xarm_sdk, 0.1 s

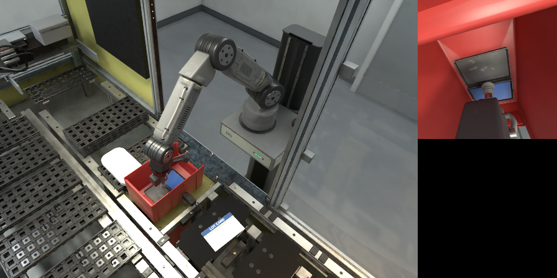R 563 -26 22, 0 0 -100, 1 -100 0, 40. Base. Camera 887 472 922, -50 -45 -74, -70 71 4
arm.set_servo_cartesian([563.2, -25.5, 21.7, 179.8, 0.1, 0.4])
arm.set_gripper_position(850)
base.move(0.0, 0.0, 0.0)

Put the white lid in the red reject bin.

arm.set_servo_cartesian([563.4, -25.5, 42.8, 179.8, 0.2, 0.4])
